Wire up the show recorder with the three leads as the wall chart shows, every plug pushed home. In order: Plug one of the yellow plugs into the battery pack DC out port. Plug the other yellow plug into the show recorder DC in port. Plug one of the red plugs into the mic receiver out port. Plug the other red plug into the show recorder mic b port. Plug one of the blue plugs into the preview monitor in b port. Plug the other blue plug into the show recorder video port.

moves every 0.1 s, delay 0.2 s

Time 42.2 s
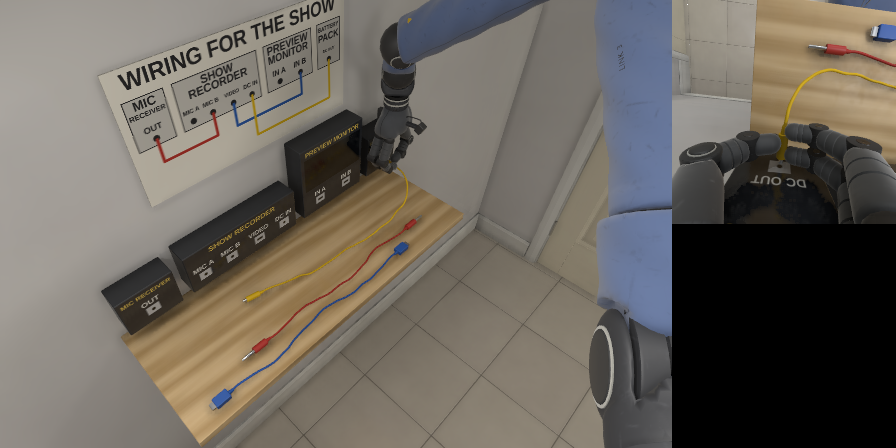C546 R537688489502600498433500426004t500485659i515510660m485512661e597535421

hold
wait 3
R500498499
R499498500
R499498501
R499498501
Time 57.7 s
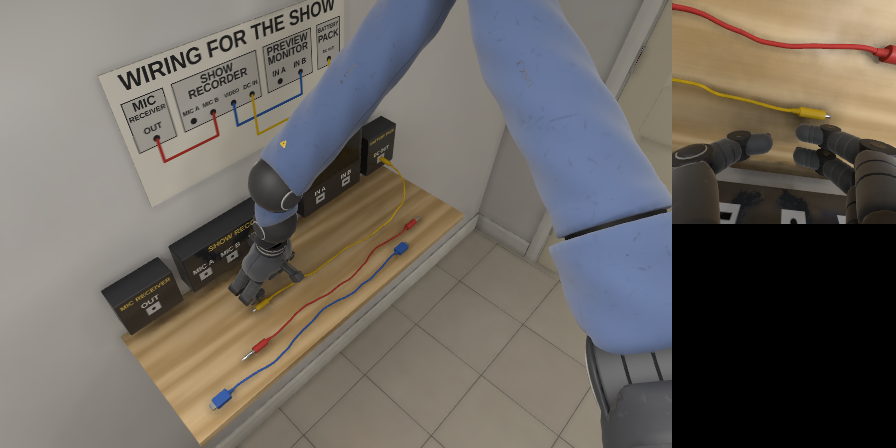C546 R459702401477595520439502421024t500475658i515522660m485522660e545538416

R501497498500490498500
R501497497500489498500
R501497496500488498500e501499499
R501496495500487497500
R501496493500485497500
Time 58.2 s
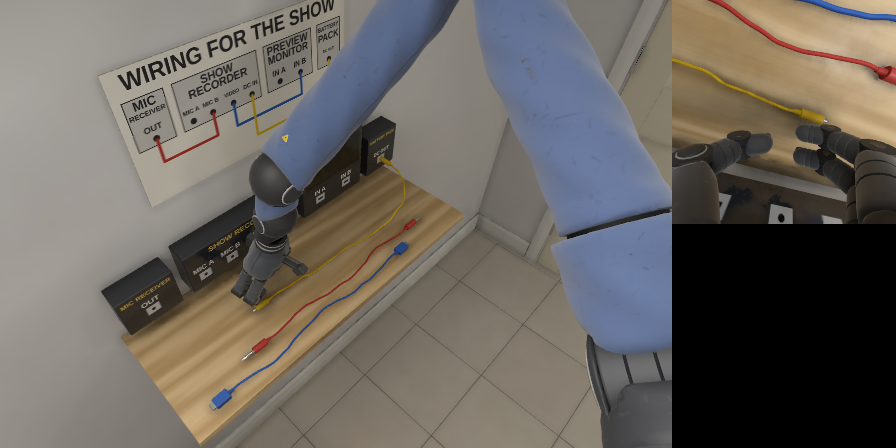C546 R460701401478596516453504412024t500475658i515522660m485522660e547537416

R501497493500484497500
R502498493500483497500
R502498493500482496500
R502498492500482496500
R502498492500481496500
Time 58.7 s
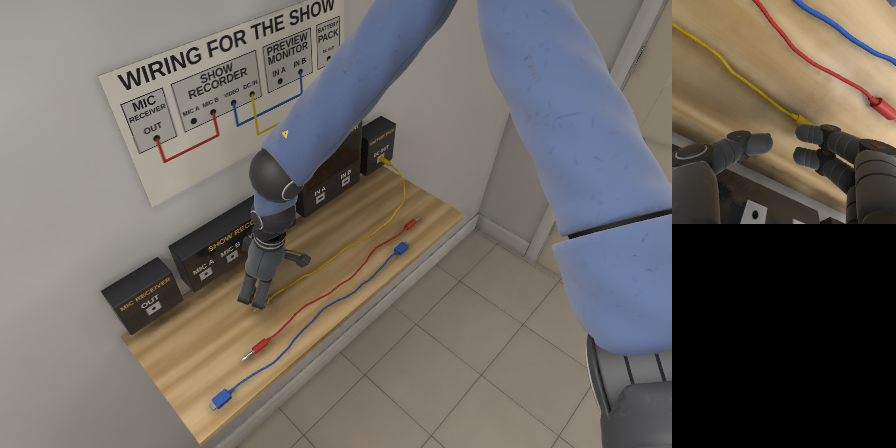C546 R460700398480597510481506402024t500475658i515522660m485522660e547535414

R502498492500481496500e498502501
R502497493500482497500e504512509
R502498493500482497500e504512509
R503499494500483497500
R502499495500484496500
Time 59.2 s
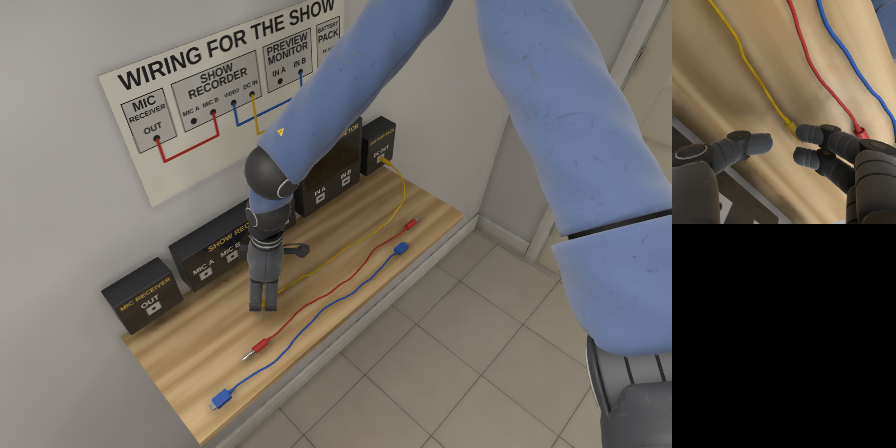C546 R461700394484599504516506401024t500475658i515522660m485522660e547536415

R501498496500485497500
R501499498500487497500
R501500499500487497500
R501501499500488498500e497508504
R501501498500489498500e503515511
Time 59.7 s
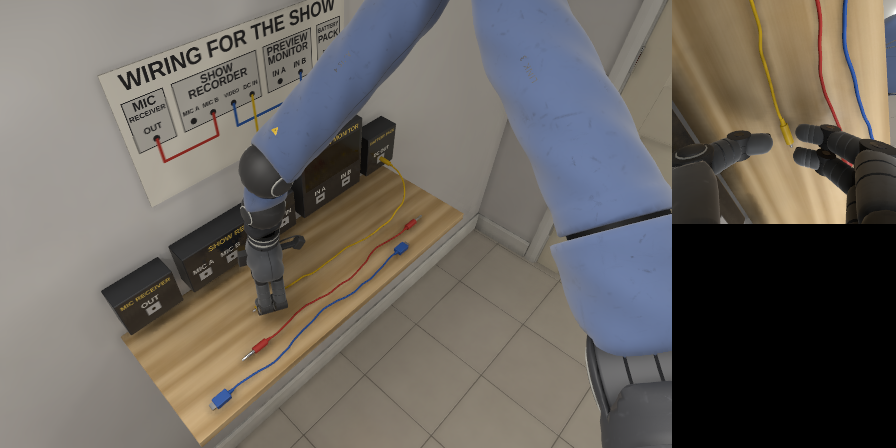C546 R462700392490599500543504410024t500475658i515522660m485522660e543534413

R502501498500490498500
R500501497500491498500
R500501498500492498500
R500500498500492499500
R501500499501493499500
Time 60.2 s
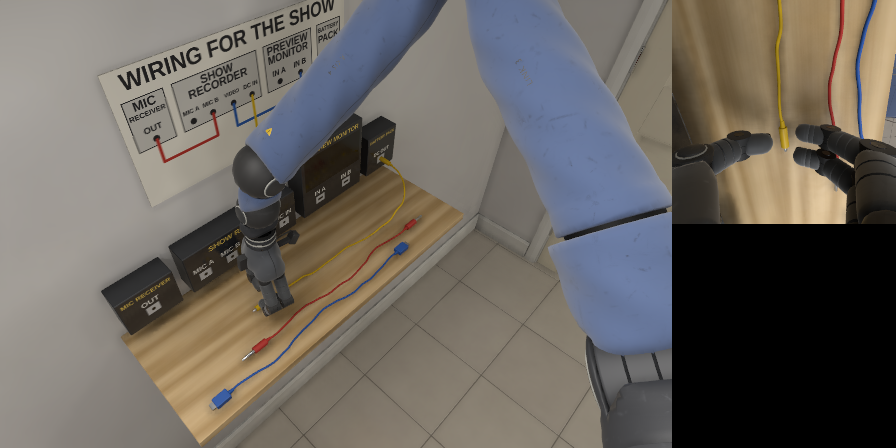C546 R462702392494600498559502420024t500475658i515522660m485522660e542537414

R501501499501494499500
R501501498500495499500e497508504
R501501498500495499500e502512508
R501501499500495499500e502513508
R500500499500496499500e501511507
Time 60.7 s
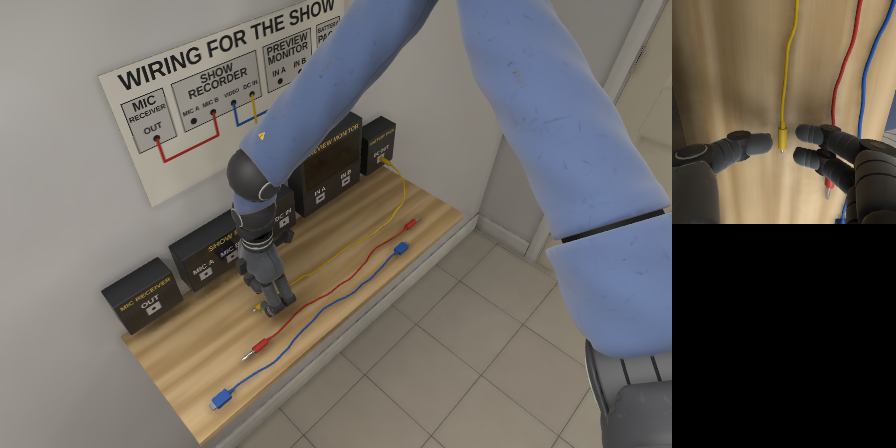C546 R462703392496600498569501427024t500475658i515522660m485522660e540538414

R500499499500497499500e498508504
R501500498500497500500
hold
R501498499500499500500
hold
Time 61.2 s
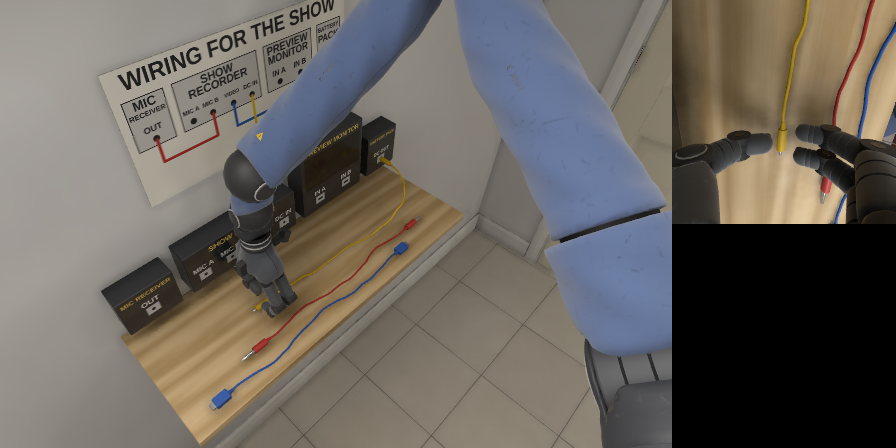C546 R462704392498600497574500432024t500475658i515522660m485522660e541541416

hold
R500501499
R499502499501499500500
R499505500501497500500
R499506500500497500500
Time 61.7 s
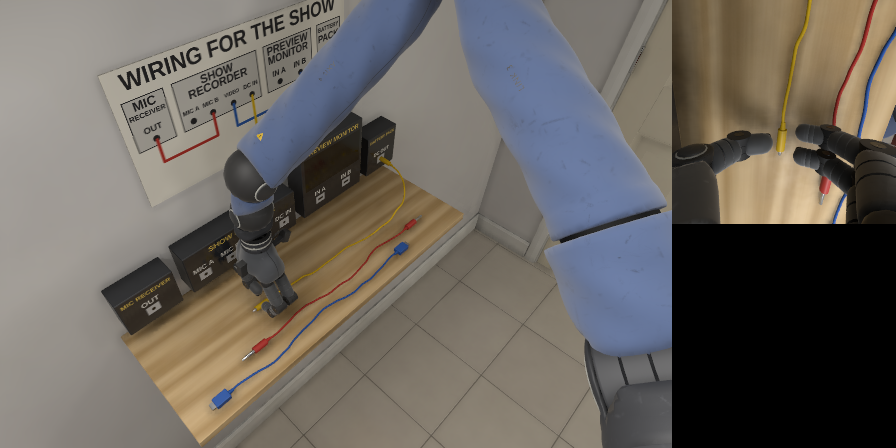C546 R462704392498600497574500433024t500475658i515522660m485522660e539541415

R500507499
R500506499
R500505499
R501502499
R501500499
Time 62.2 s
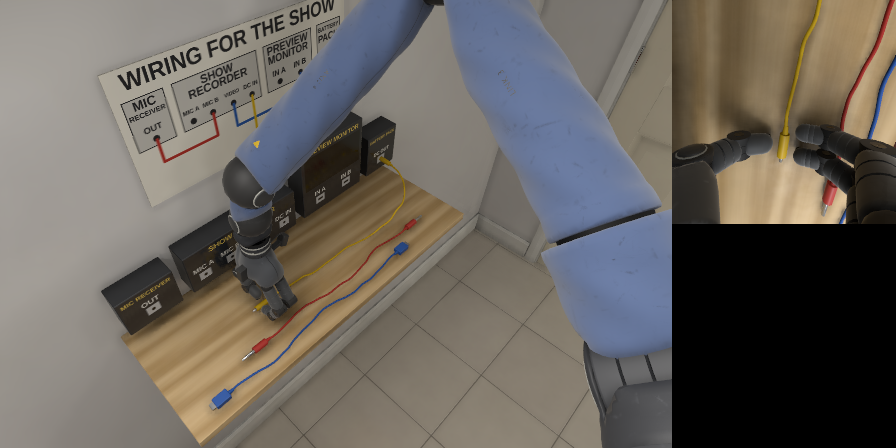C546 R461708392498600497576500435024t500475658i515522660m485522660e537543416

hold
hold
R502499499t500506500i500495500m500495500
R503500499
hold
Rt500503500i500496500m500495500
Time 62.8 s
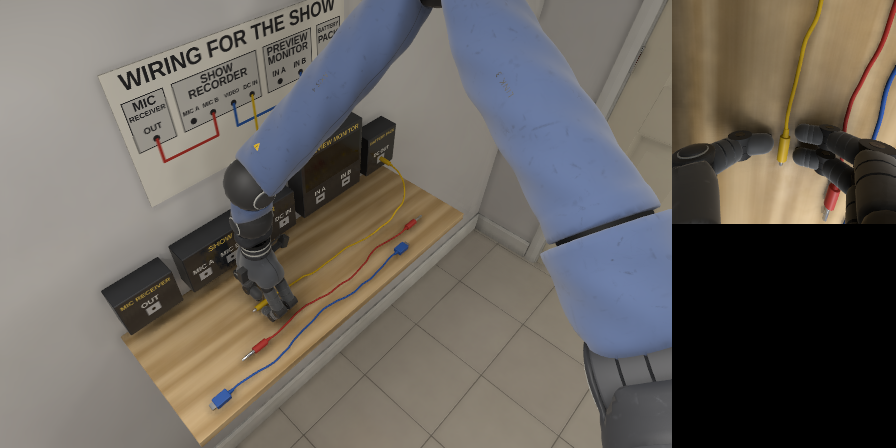C546 R461709392498600497576500435017t500480658i515519659m485519660e537544416

Rt500503500i500496500m500495500
Ri500496501
R501499498t500503500i500496501m500495500
Rt500499500i500496501m500500501
Rt500499500i500501500m500499500
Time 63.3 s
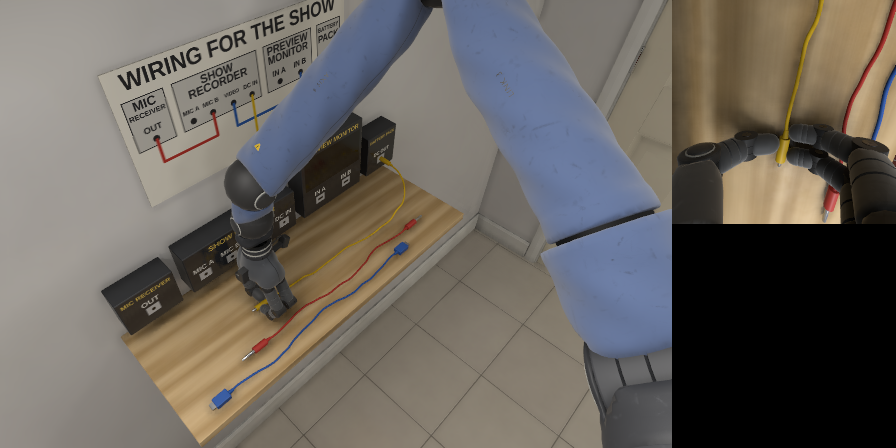C546 R462709392498600497576500435008t500483658i515514660m485513660e537544416

Rt500501499i500500499m500499499
Rt500504498i500499499m500497498
Rt500505498i500498499m500497498
R501498499t500505498i500497499m500496498
R501496499t500509495i500493497m500493496
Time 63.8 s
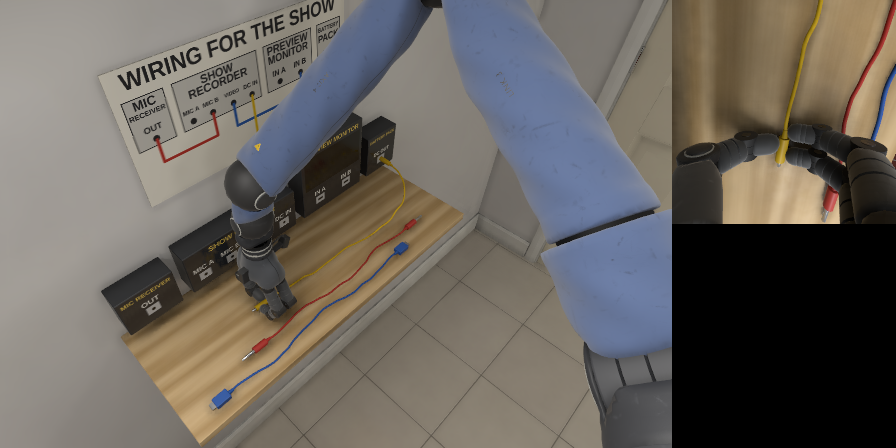C546 R462709392498600497576500435007t500484658i515513659m485513660e537544416

R501493499t500510495i500492497m500491496
R501492499
R500492499i500492497
R500492499
R500491499t500507497i500494498m500493497
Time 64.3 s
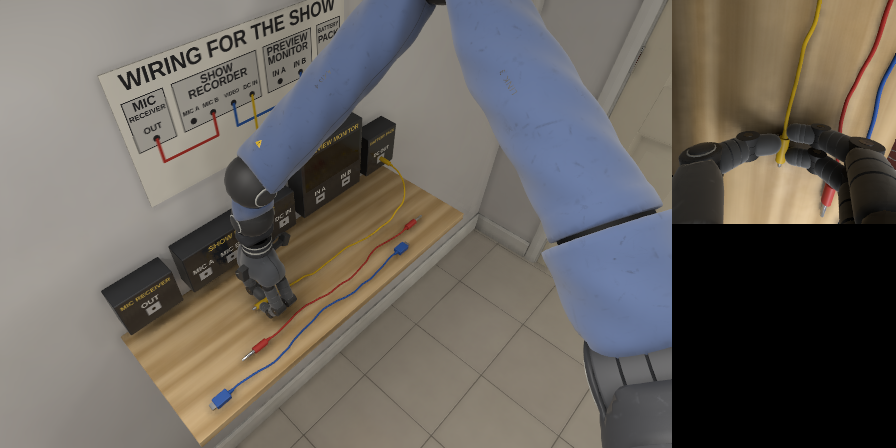C546 R462707392498600497576500435004t500485658i515512659m485512660e539542416

R501491499t500504498i500496498m500495498
R501492498t500503499i500498499m500497499
R501495498
hold
Rm500496498
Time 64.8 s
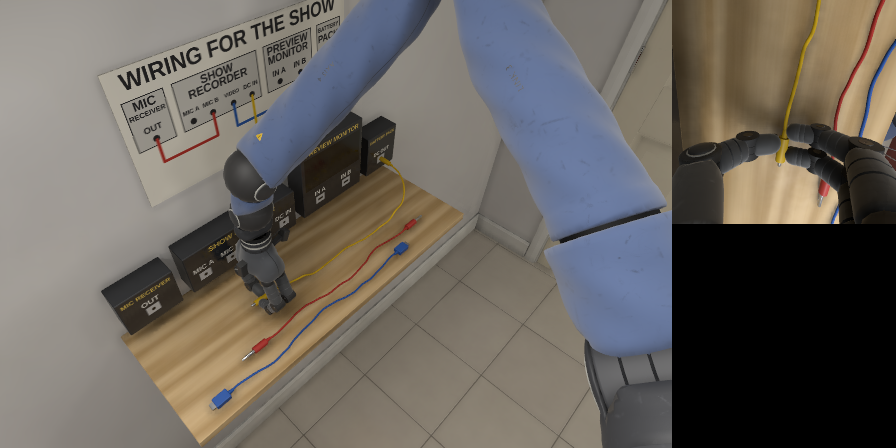C546 R462704392498600497576500435005t500484659i515512660m485512661e540540415

hold
hold
R501497500500501500500
R502495501500504500500
R503494501500505500500
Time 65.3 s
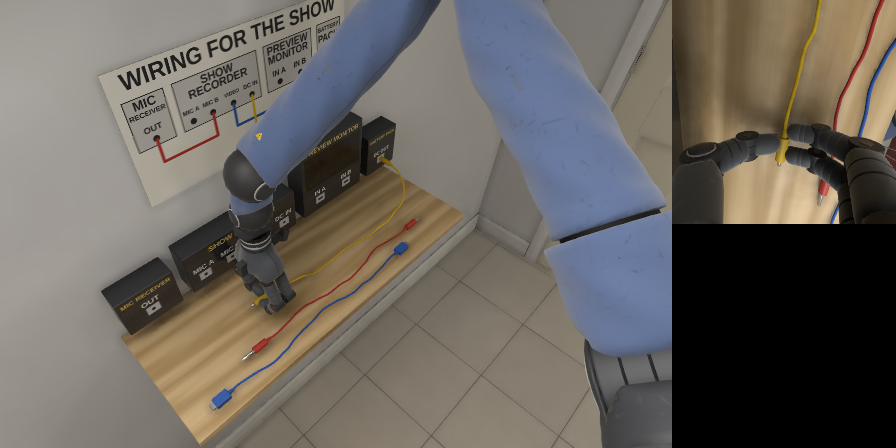C546 R462703392498600497576500435006t500484659i515512660m485512661e540540415

R503495501500506500500
R503495502501507500500
R504494502501507500500
R504493503500508500500
R504493503500509500500
